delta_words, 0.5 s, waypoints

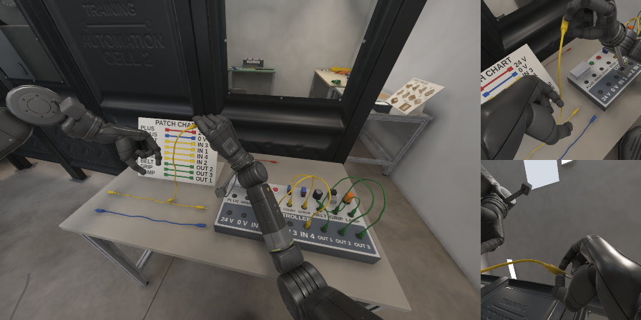R -121 186 418, -70 -28 65, -10 -87 -49, 1, tips 17 34 106, 19 55 108, 7 45 63, -10 43 56, -22 42 51. L -249 282 342, 29 94 -20, -53 -2 -85, 17, tips 15 -24 124, 15 -69 125, 7 -43 74, -10 -40 66, -21 -39 59. Base. Head 0 34. Camera 1384, 0 61 79, 100 0 0

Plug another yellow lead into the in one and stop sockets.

R left 17 up 38 away 5 tipaway 1 close 1t502515492i503486491m500500501r500500500l500500500 L left 23 down 66 away 28 ccw 5 close 1t500500500i500500500m500500500r500500500l500500500 B500499500 E500500
